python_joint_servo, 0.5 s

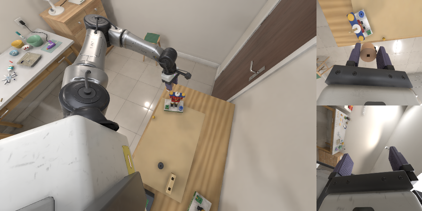R joints 139 6 9 103 143 -54 102, -157 -241 1080, -85 49 -20, -41 -35 84, 94. L joints 57 82 -74 124 -97 65 -21, 391 364 369, 12 -24 -96, -88 -47 1, 43. Torso joints 581. Base. Head 69 67. Camera 181 54 906, 14 36 -92, 93 -36 0
right.servo_j([2.422, 0.113, 0.153, 1.793, 2.503, -0.936, 1.784])
right.gripper.move(0.094)
left.servo_j([1.003, 1.428, -1.285, 2.167, -1.690, 1.128, -0.359])
left.gripper.move(0.043)
torso.move(0.581)
base.move(0.000, 0.000, 0.000)
head.move(1.198, 1.169)

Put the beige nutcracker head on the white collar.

right.servo_j([2.425, 0.112, 0.153, 1.785, 2.503, -0.940, 1.780])
left.servo_j([1.132, 1.387, -1.321, 2.103, -1.722, 1.173, -0.026])
left.gripper.move(0.038)
torso.move(0.579)
